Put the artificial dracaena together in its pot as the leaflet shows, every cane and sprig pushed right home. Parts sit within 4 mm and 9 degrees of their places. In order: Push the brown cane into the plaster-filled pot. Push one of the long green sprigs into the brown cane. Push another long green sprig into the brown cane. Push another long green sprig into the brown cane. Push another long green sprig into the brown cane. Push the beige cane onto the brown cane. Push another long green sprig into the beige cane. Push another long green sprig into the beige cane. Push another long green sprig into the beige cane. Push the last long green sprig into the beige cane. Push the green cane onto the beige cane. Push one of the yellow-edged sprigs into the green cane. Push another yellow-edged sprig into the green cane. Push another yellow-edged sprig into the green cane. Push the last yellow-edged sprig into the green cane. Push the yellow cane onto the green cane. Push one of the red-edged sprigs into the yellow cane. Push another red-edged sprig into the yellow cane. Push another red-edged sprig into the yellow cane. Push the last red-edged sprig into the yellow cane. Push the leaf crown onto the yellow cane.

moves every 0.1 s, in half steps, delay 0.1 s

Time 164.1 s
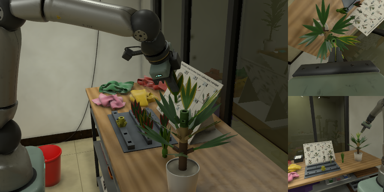C522 R523577457537584540518451585002e413518453

R516540472506504501500
R512532495
R504522504
R501514507
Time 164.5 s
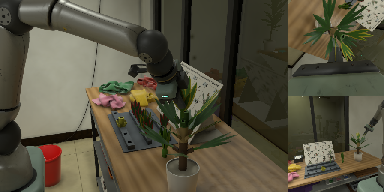C522 R527585450538582543522447582002e419520451

hold
hold
hold
R501502503
R501506503
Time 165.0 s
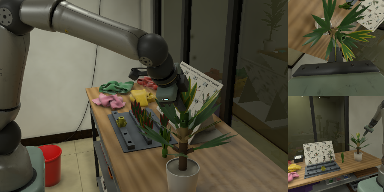C522 R527587451538582543522447582002e419520451

R500508504
R502508505
R502510505
R502510505
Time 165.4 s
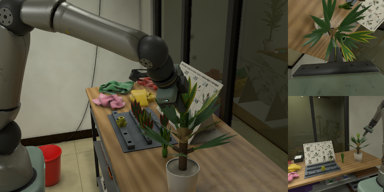C522 R527588452538582543521447582002e420520451

R502508505
R502508505
R500510504
R500508504
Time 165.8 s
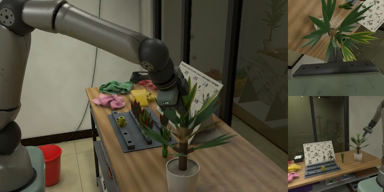C522 R528591453538582543522447582002e420521451

R502508505
R502508505
R502506505
hold
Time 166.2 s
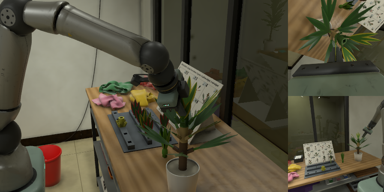C522 R528592454538582543521447582002e421521451

hold
R500506500
hold
R500504500499500502524
R498502499
hold
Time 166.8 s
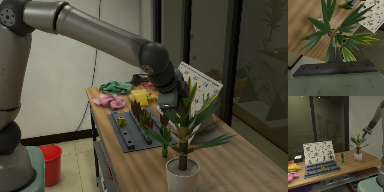C522 R528592454538582543522447582013e421521451

hold
R500498500
hold
hold
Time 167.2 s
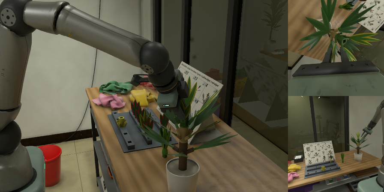C522 R528593454538582543522447582026e421521451

hold
hold
R496490494
R490480488
R483464480
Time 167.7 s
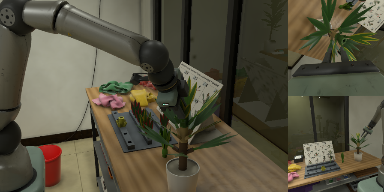C522 R527591453538582543522447582026e420521451

R478452476
R474444471
R472446471
R476458481497496501500
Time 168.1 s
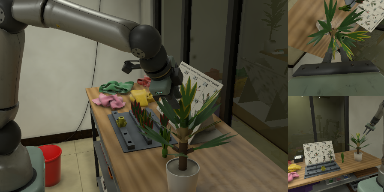C522 R522580448538582543522447582026e415519451

R478476496494492504500
R474494521490488506500
R464510545489484508500
R460526567487482509500
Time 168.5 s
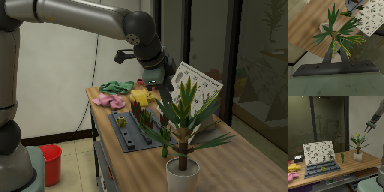C522 R516576449533585540517453586026e411518452

R457536582485482508494
R458540589486484506500
R462542590486486506500
R468544591486486506500
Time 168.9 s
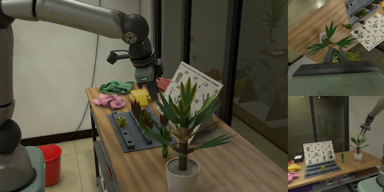C522 R507584467523591535508463592020e405516455

R472544593488486505500
R474546592488486505500
R479546592488486505500
R482546594488488505500
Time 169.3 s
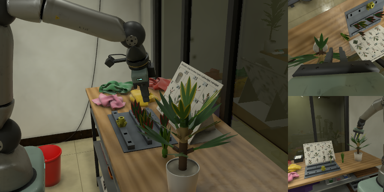C522 R501594488516595527499473596020e404516459

R484546595488488505500
R489548595488488505500
R491548594488488505500
R494546593489488504500
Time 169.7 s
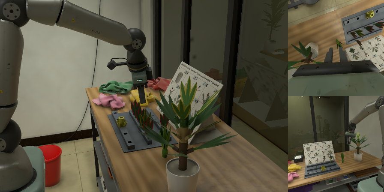C522 R497605509509598519491481598020e411518463

R498544595489490504500e558522536
R499546596489490504500
R503546593489490504500
R504546596489490504500
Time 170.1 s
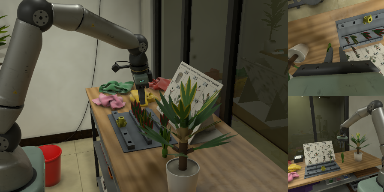C522 R497615530505599511484490598020e424523472

R507546593491490505500
R510548592492490503500
R510548588492490503500
R508546573492492503500
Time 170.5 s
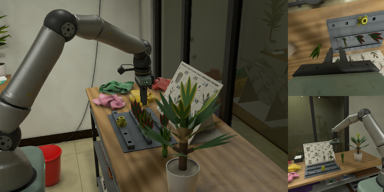C522 R498625550501600504476497597020e437533486

R508542555495494502500
R503532535
R499522520500498500500
R498510508500498500500
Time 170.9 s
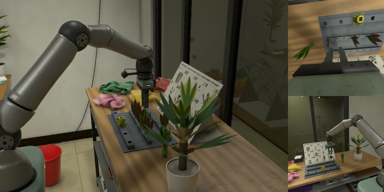C522 R500634561500600500473500596020e443543497

R501504503
hold
hold
R500510500
R500524500
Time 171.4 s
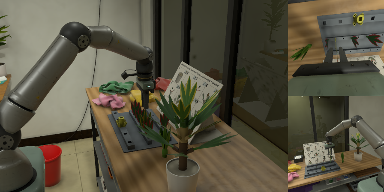C522 R500635562500600500472500596020e444544498

R500546500
R500564500
R500572500
R500570500
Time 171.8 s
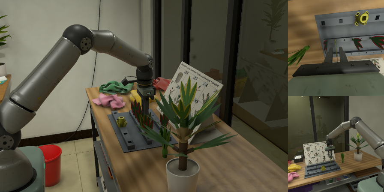C522 R500644562500600500472500596020e446547500

R500550500
R500530500
R499514497
hold
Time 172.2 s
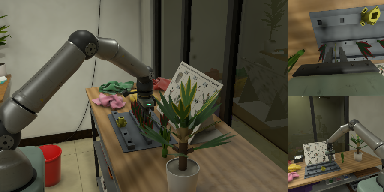C522 R500655562500600500472500596020e449551502

R500500500
R500500500500500500480
R500500500
hold
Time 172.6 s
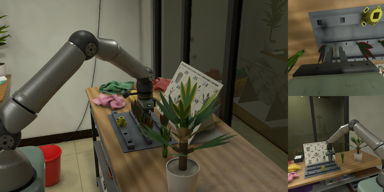C522 R500656562500600500472500596018e449552503

hold
hold
hold
R500490500
R500478500
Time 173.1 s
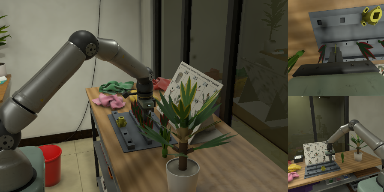C522 R500656562500600500472500596002e449552503

R500462500
R496450498500498500500
R484440488500494500500
R472434475498488499500
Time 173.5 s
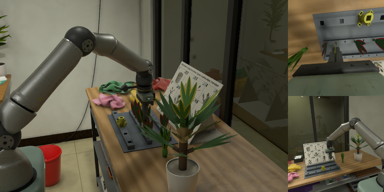C522 R499647561500600500471500596002e447548501

R461432456496480498500
R454436439493474496500
R458440428489472495500
R466442421487472494500
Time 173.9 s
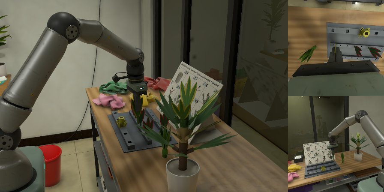C522 R490632550503600497456504589002e437536492

R474444413488470492500
R480444410488470492500
R491446411487472491500
R500446411487472489500
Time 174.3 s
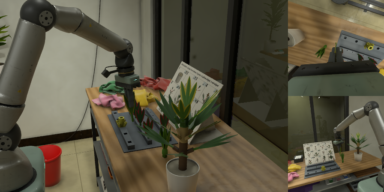C522 R485620531511599490437514577002e423524479

R507444410488472488500
R513444411488474488500
R519444411490474488500
R526444412490474488500
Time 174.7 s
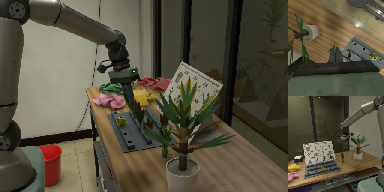C522 R487607512523596486425527560002e409518469

R531444415491476487500
R535444419491478487500
R542444420491478487500
R548446421491478487500
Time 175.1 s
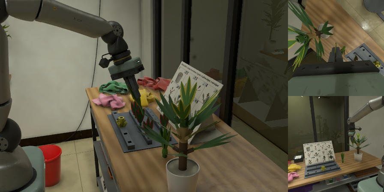C522 R494595493535593485418538543002e398516462

R553448424492478485500
R555454429492480485500
R553468442493484488500
R551486456494488490500
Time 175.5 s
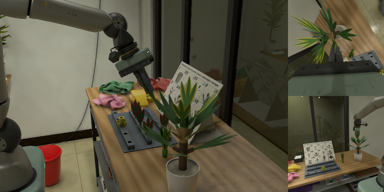C522 R506584477547587486417549528002e394515459

R541504471496492494500
R528516485498496495500
R514518494499498497500
R506512496
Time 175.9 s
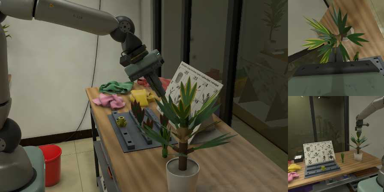C522 R514586471551585487418553522002e397515459

R503504499
hold
hold
R503502499
R504506497
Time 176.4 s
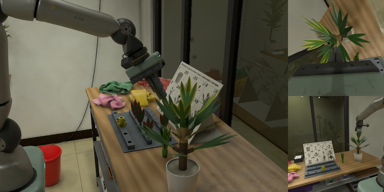C522 R514587471551585487418553522002e398516459

R504510497
R505510498
R505508498
R505508498
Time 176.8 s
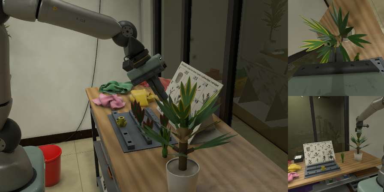C522 R516588470551585487418553522002e400516459

R505508498
R505510498
R505508498
R505508498
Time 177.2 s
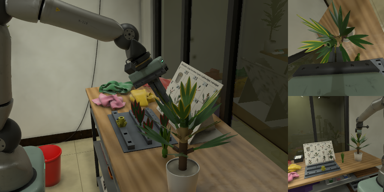C522 R517590470551585487418553522002e401516460

R504508500
R504510500
R504508500
hold
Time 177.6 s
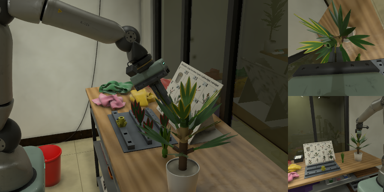C522 R518592470552585487418553522002e403516460

hold
R498504499499500502524
R498502499
hold
hold
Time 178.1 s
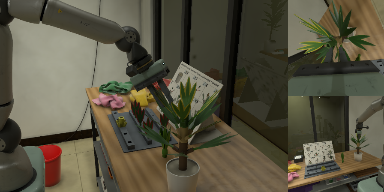C522 R518592470551585486418553521026e403516460

hold
hold
hold
R494488504
R487476505
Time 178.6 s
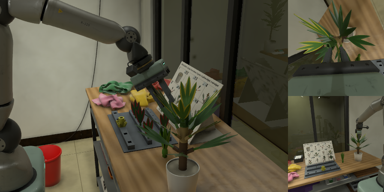C522 R518592470551585486418553521026e403516460

R475462505
R469448509
R462438510
R459434511
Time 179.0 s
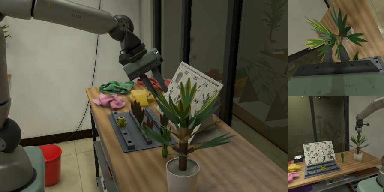C522 R512582472551585486418553521026e396515459

R462444514502498505500
R465462521503498508500
R472490535502500510500
R472516553501500512500
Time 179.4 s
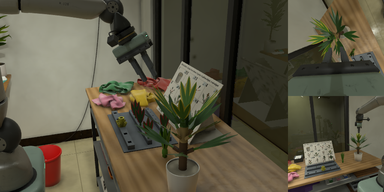C522 R503572475548587488416550521026e389515457

R475540568500500513500
R476556580501500512521
R479564588502500510500
R480564586502502510500
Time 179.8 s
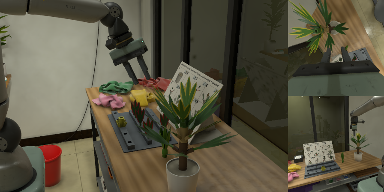C522 R498581491540591488412542522046e392515459

R482564587503502508500
R481566589503500508500
R479566588503500508500
R480566586503500508500
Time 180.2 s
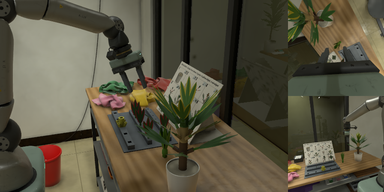C522 R493596511534593489409536523047e402516465

R480564586503500508500
R479564588503500508500
R479564588503500508500
R477564587503500508500
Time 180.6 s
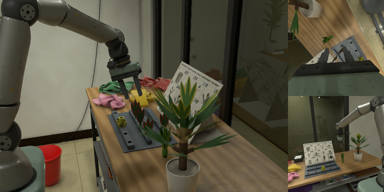C522 R488610530528595490408530524047e413520473

R477564587503500508500
R475562586503500508500
R473564585502500510500e549540553
R473564587504500511500
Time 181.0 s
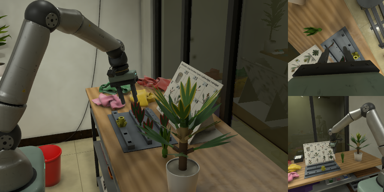C522 R483624549522597491406523525047e424526485

R473566585504500511500
R470566583504498511500
R471566581505498512500
R471564577508500515500
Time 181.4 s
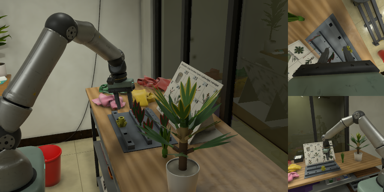C522 R477639568513599494404515524047e433537498

R472558564508498515500
R479550547506498514500
R486534529505498512500
R495520515505498507500
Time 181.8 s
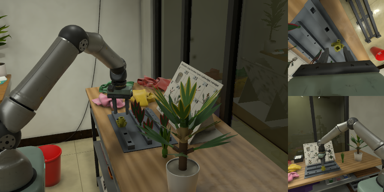C522 R471651581502600498403503524047e440548508

R497508505
R499502502
hold
hold
R500506500
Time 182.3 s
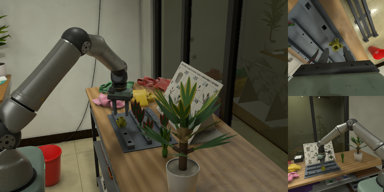C522 R471653582500600500403500523047e442550509

R500514500
R500526500
R498532499
R498528499
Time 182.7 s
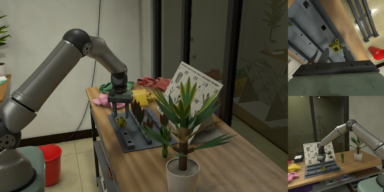C522 R471657582500600500403500523047e442551509

R500518500
hold
hold
R500500500500500500460
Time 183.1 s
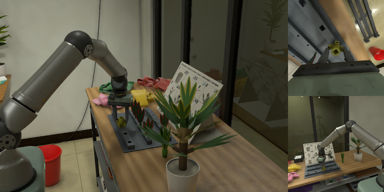C522 R471660582500600500403500523047e443553511

R500500500500500500460
R500500500500500500474
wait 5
R500490500
R500478500
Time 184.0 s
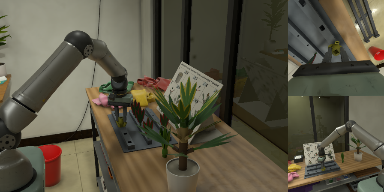C522 R471660582500600500403500523026e443553511

R501460498
R503446495
R511432483497504501500
R521422470497506501500
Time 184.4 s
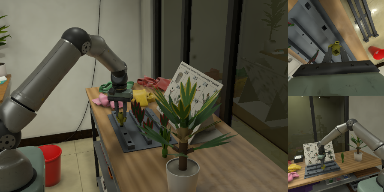C522 R471652581500600500403500523026e441549508

R528414458498506499500
R532412449498506499500
R535416444500508500500
R536420442500508500500
